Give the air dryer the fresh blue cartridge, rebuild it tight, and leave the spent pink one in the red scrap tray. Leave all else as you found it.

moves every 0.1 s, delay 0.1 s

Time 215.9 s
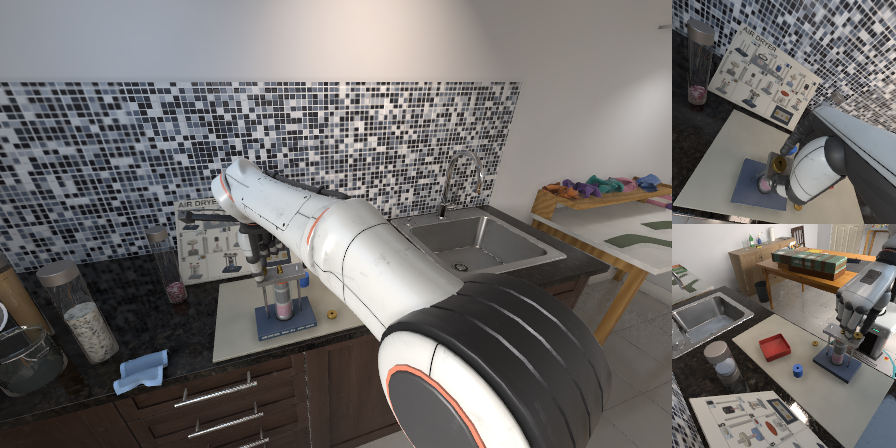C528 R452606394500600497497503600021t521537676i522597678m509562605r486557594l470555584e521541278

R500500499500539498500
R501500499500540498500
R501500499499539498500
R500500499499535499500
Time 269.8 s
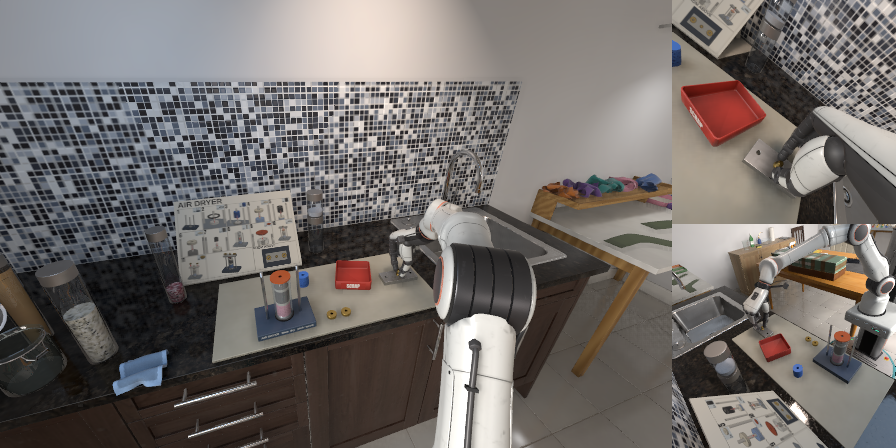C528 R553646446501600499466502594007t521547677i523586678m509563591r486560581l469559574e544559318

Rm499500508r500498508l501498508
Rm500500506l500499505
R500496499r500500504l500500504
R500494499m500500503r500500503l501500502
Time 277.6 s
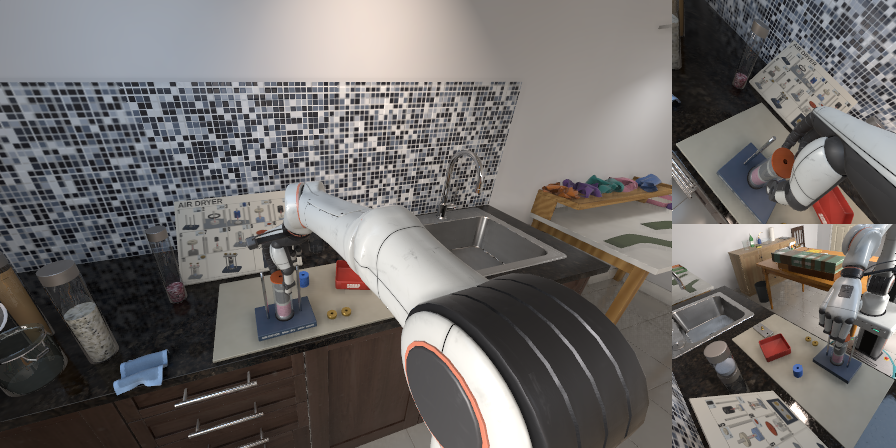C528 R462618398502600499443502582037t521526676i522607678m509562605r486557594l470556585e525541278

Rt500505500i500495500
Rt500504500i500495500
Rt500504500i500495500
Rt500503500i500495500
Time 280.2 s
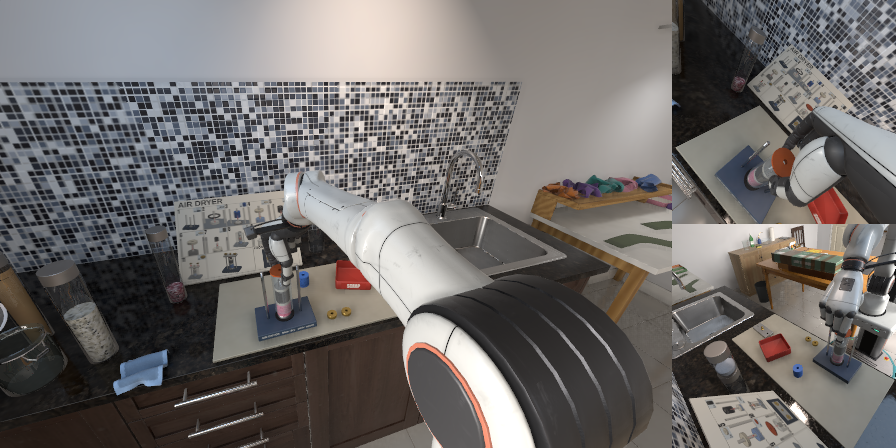C528 R462612398502600499443502582026t521534676i521599678m509564589r486561579l469560572e526541278

hold
hold
R501498499
R501496499
R501492499
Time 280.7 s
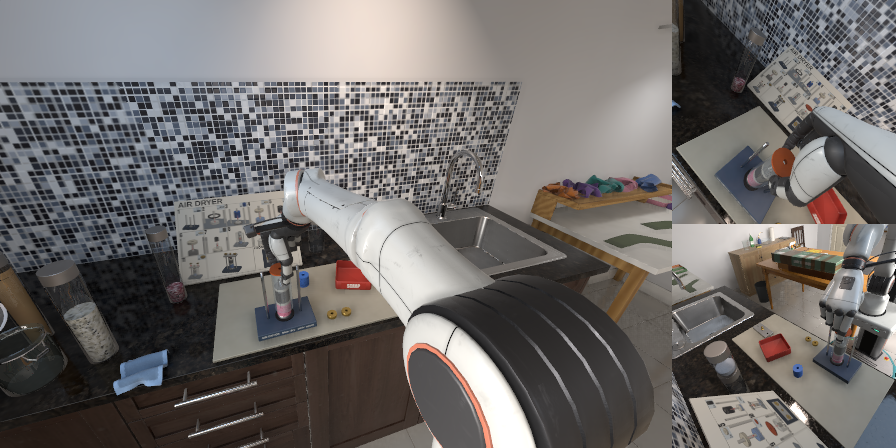C528 R462611398502600499443502582026t521534676i521599678m509564589r486561579l469560572e526540278

R501490499
R501487499
R501485499
R501484499
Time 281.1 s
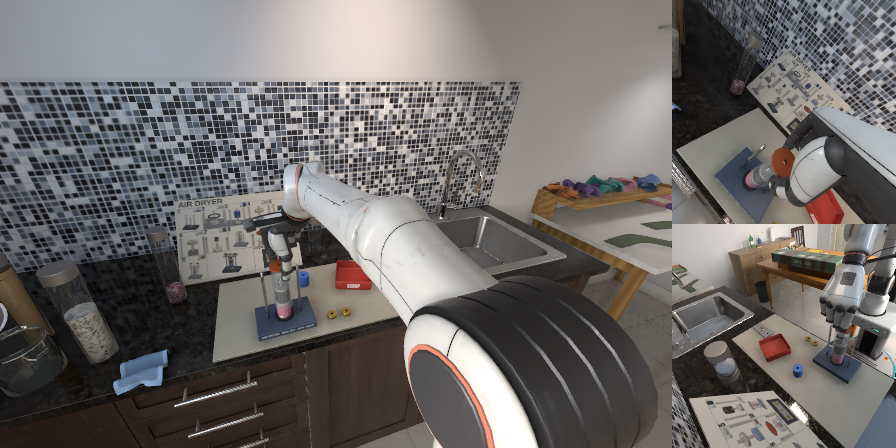C528 R462607398502600499443502582026t521534676i521599678m509564589r486561579l469560572e526540277

R501484500
R501484499
R501483499
R501484499
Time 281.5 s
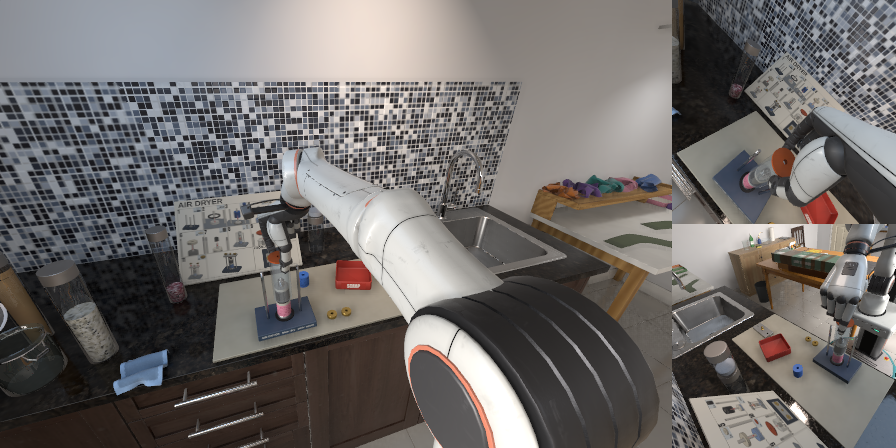C528 R462601398502600499443502582026t521534676i521599678m509564589r486561579l469560572e526540277

R500484499
R500485499
R501484499
R501484499
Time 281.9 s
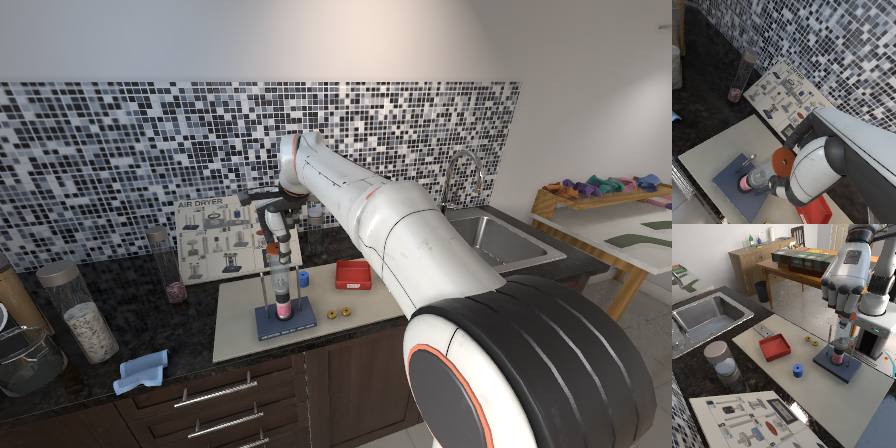C528 R462594397502600499443502582026t521534676i521599678m509564589r486561579l469560572e526540278

R501483500
R502484500
R502484500
R501484499
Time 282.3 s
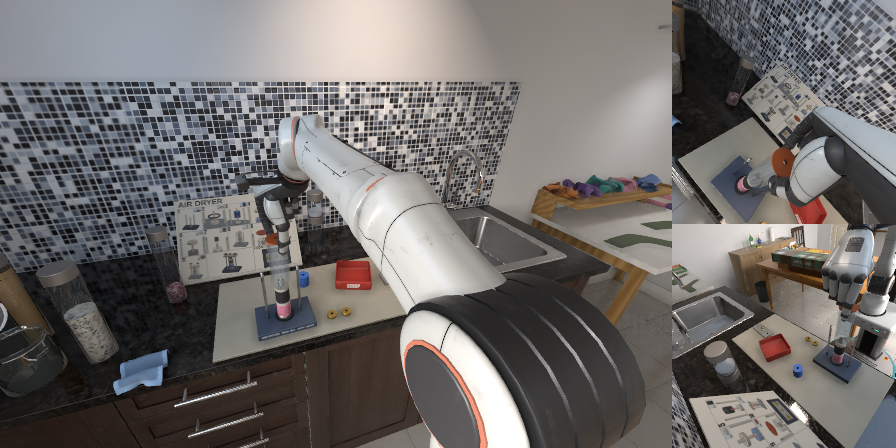C528 R463587398502600499443502582026t521534676i521599678m509564589r486561579l469560572e525541279

R501485499
R501484499
R501484500
R501485499
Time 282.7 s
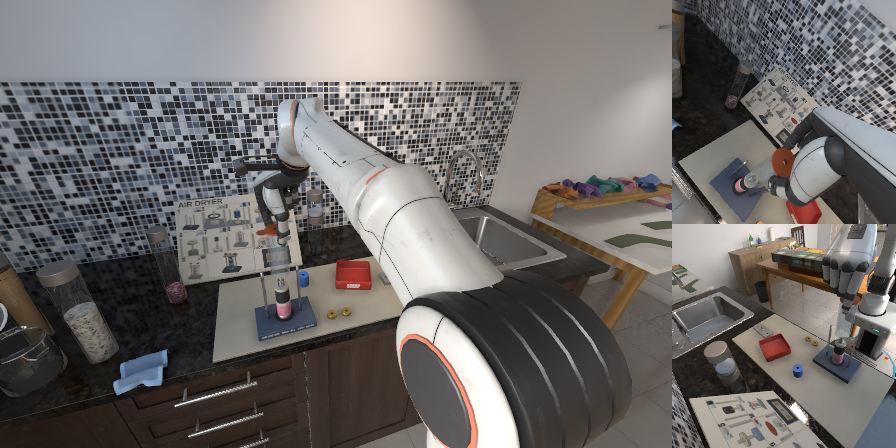C528 R463581398502600499443502582026t521534676i521599678m509564589r486561579l469560572e525541280

R500487499
R501488499
R501491499t500514497
R501493499
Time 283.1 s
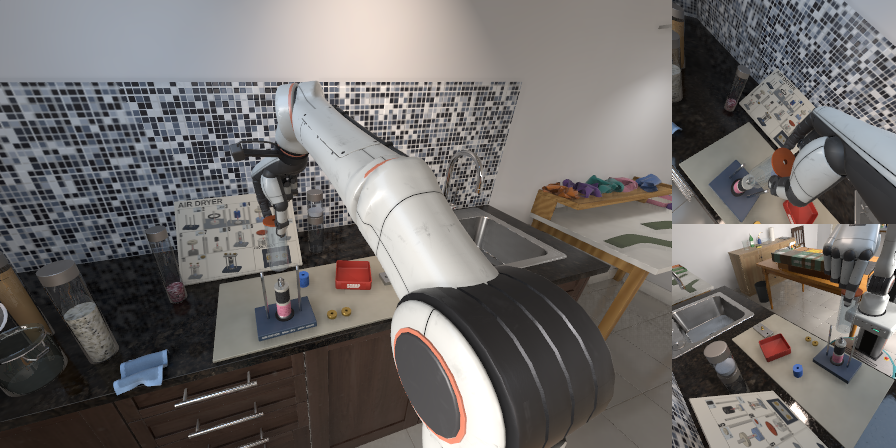C528 R462575398502600499443502582026t521534676i521599678m509564589r486561579l469560572e524541282

R501496499
hold
hold
hold
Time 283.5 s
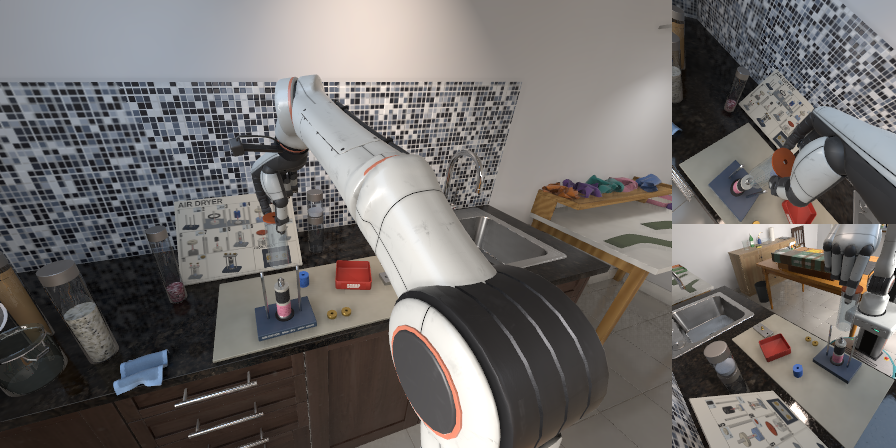C528 R462574398502600499443502582026t520534676i521599678m509564589r486561579l469560572e524541282

R498497500
R495496501
R491495502
R486495504
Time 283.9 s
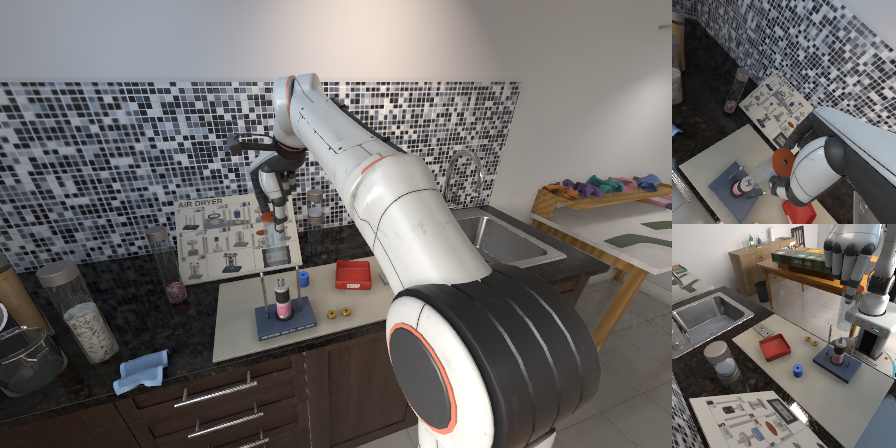C528 R461574398502600499443502582026t520534676i521599678m509564589r486561579l469560572e523542283

R479495506
R473496507
R471498508
R471499507
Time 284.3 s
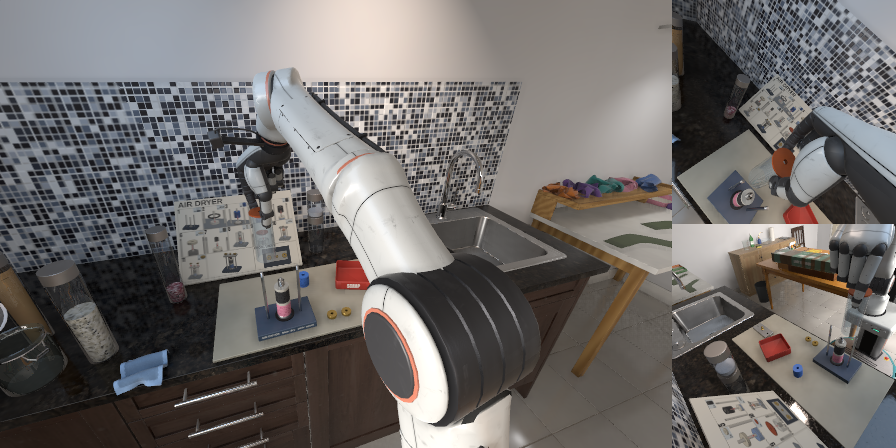C528 R450572401502600499443502582026t520534676i521599678m509564589r486561579l469560572e517545292

R471499507
R471500507
R471501508
R472503507
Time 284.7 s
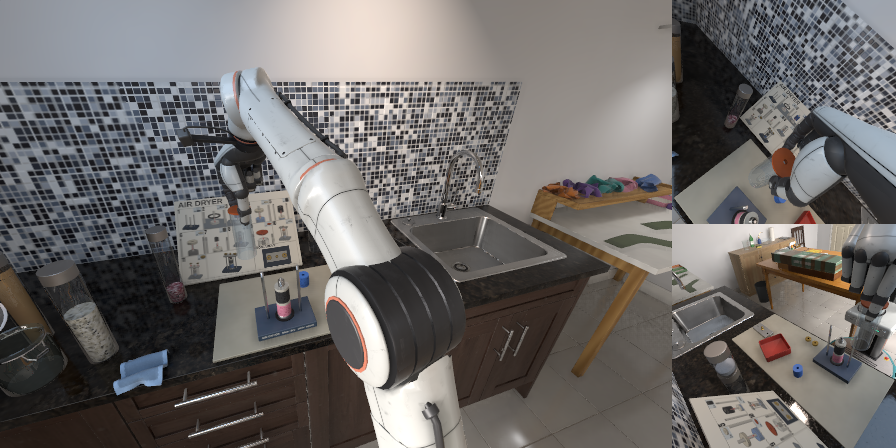C528 R438572404502600499443502582026t520534676i521599678m509564589r486561579l469560572e511548298

R475509506
R478515506
R484521504
R490525502
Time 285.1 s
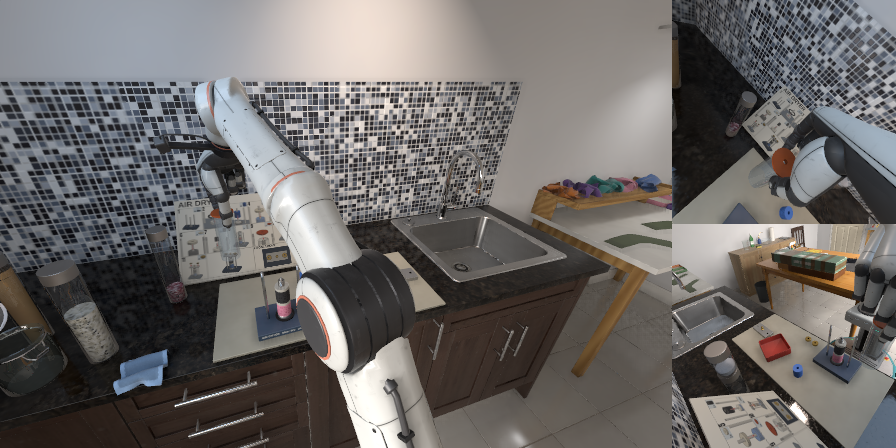C527 R425573407502600499443502582026t520534676i521599678m509564589r486561579l469560572e503549304

R497527501
R501529500
R502531499
R501530499
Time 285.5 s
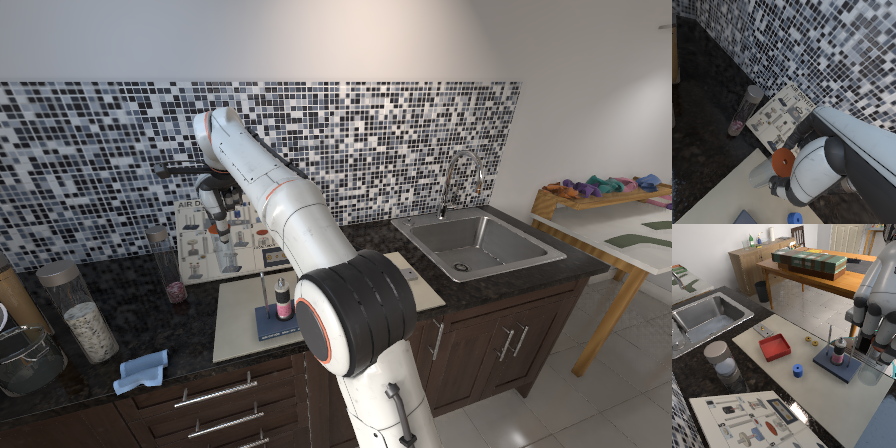C527 R423585408502600499443502582026t520534676i521599678m509564589r486561579l469560572e505547302

R501529499
R502529499
R502529499
R502529499
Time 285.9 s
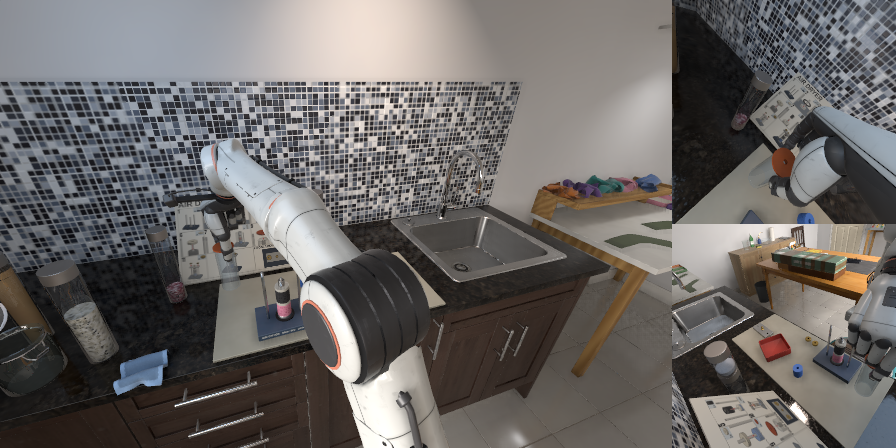C528 R423603409502600499443502582026t520534676i521599678m509564589r486561579l469560572e506550300

R501527499
R501524499
R501519499
R502515499
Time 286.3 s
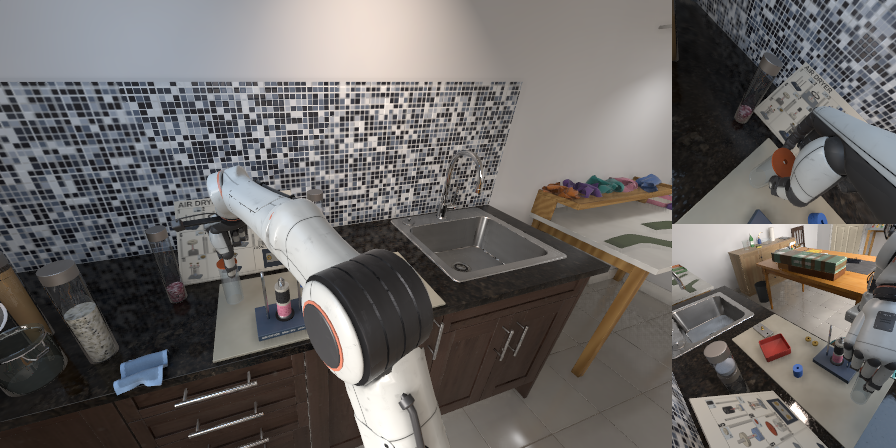C528 R423616409502600499443502582026t520534676i521599678m509564589r486561579l469560572e507550300

R502510499
R502505500
R502501500
hold
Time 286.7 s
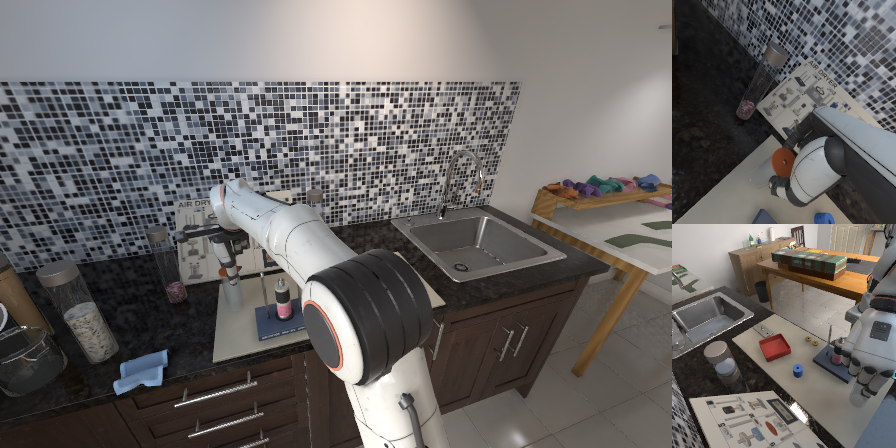C528 R423622409502600499443502582026t520534676i521599678m509564589r486561579l469560572e507550300

Rt502514497
hold
hold
R501500499
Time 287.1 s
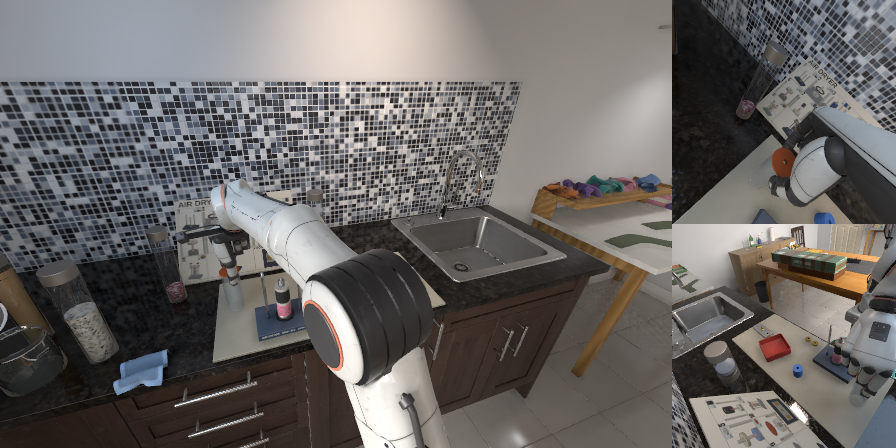C528 R424622409502600499443502582026t521534676i521599678m509564589r486561579l469560572e507550300

R501502499
R502503499
R502503499
hold
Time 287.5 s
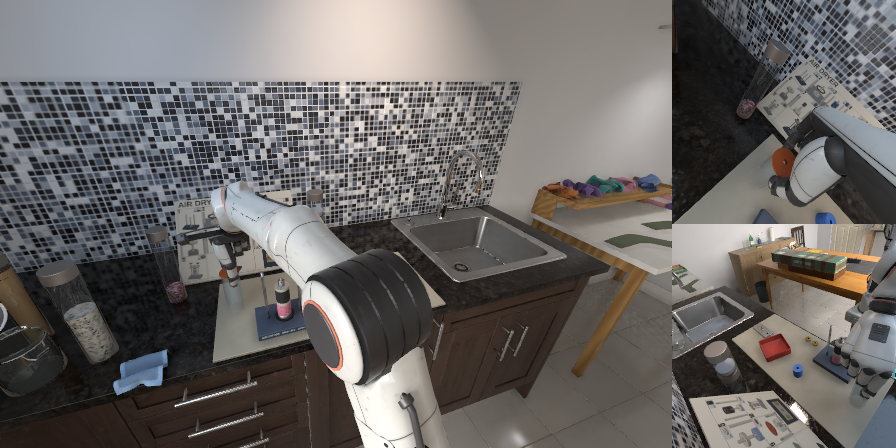C528 R424623409502600499443502582026t521534676i521599678m509564589r486561579l469560572e507550300

R501500500
R501500500
R501501499
R501501499
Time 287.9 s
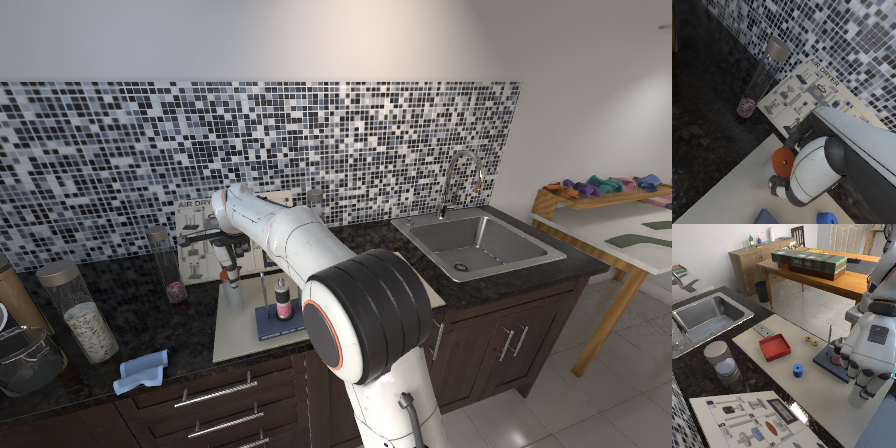C528 R424624409502600499443502582026t521534676i521599678m509564589r486561579l469560572e507550300

R501501499
hold
R501498499
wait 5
R502499499t501508499i501492499
Rt500501500i500499500
Rt500499500i500501500
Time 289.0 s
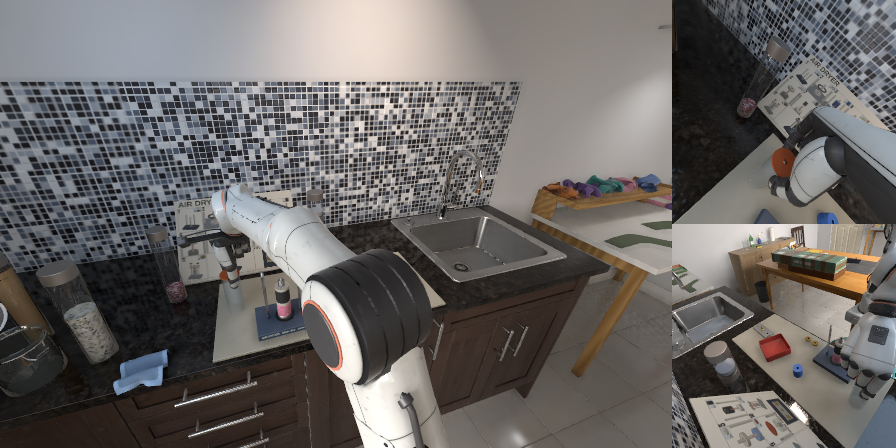C528 R424624409502600499443502582026t521534676i521599678m509564589r486561579l469560572e507550300

Rt500499500i500501500
Rt500498500i500502500
Rt500497500i500502500
Rt500492500i500508500m500499505r500499502l500499502
Rm500499508r500497509l501496505
Rt501495500i500505500m500499508r500499507l501497508
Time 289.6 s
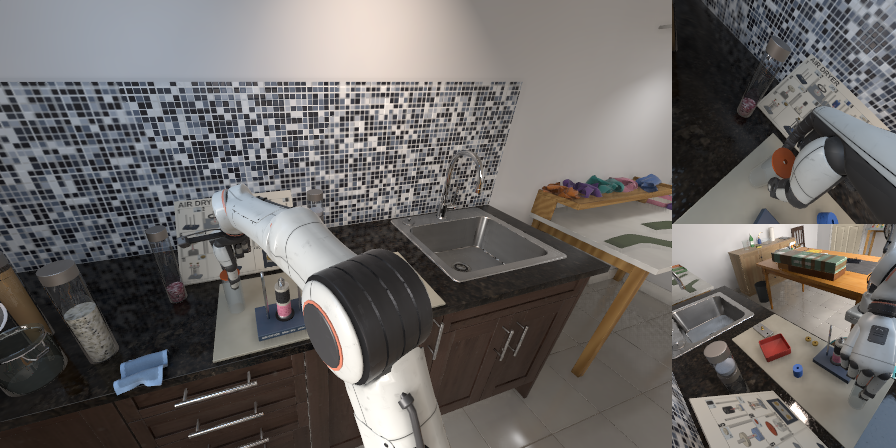C528 R424624409502600499443502582036t520527677i521606678m509563591r486560580l468559573e507550300

Rm500500509r500499504l501499504
Rm500500508r500497505l501500502
Rm500499507r500497505l500500502
R501498500r500499507
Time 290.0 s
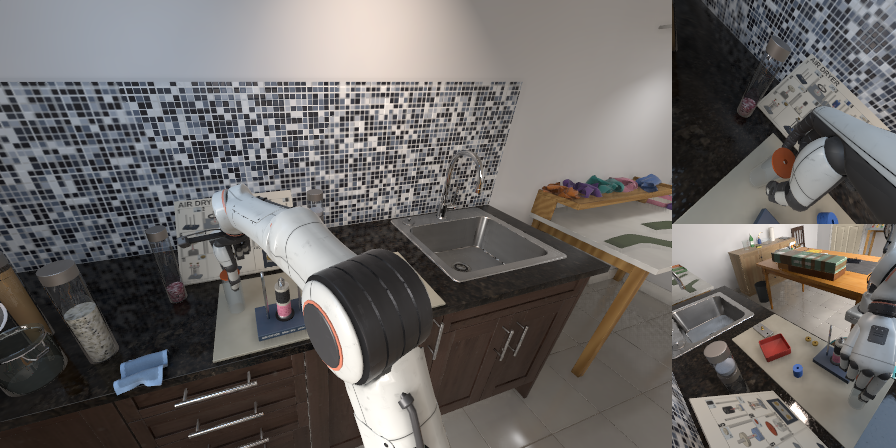C528 R424624409502600499443502582040t522524676i521609678m509562602r486557589l469557579e507550300

R501495500r500500503l500500502
R501490499m500500501r500501502l501500502
R501483499l501500502
R501479499l500500502
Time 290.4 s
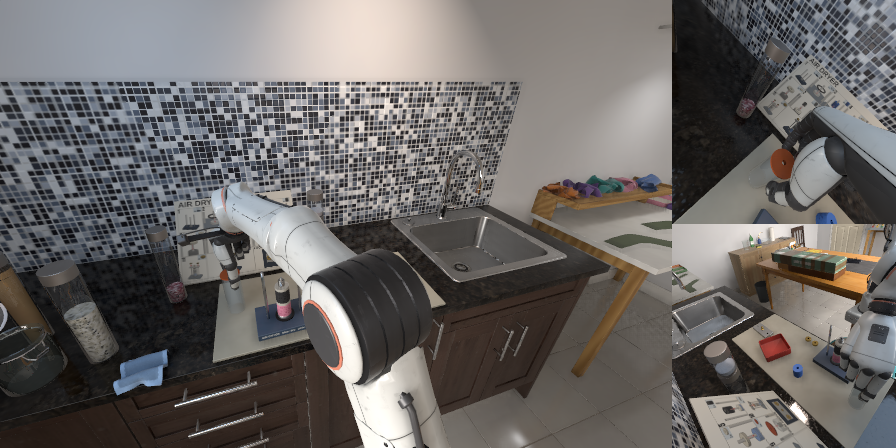C528 R424622409502600499443502582040t522524676i521609678m509561605r486557593l469557582e507550300

R501480499l500499502
R501483499
R502488499
R502493500l501500501
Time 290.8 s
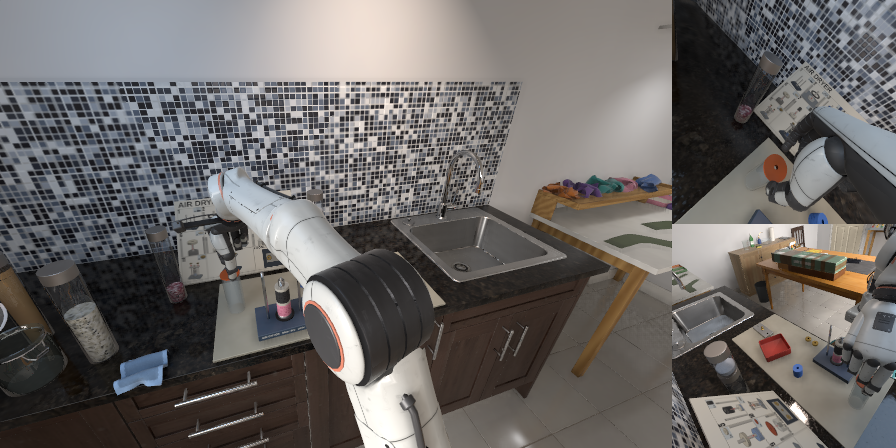C528 R423614409502600499443502582040t522524676i521609678m509562605r486557594l469556584e507550300

hold
R501499499
hold
hold
